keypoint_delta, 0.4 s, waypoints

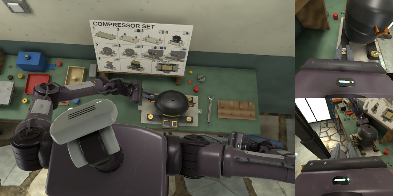R 274 1089 171, -88 40 23, 26 0 97, 24. L 22 1283 448, 85 53 -3, -4 -1 -100, 12. Base. Camera 1339, 0 95 32, 100 0 0

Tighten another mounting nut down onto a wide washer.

R500500500 L501501500499499485500500515 B500500500
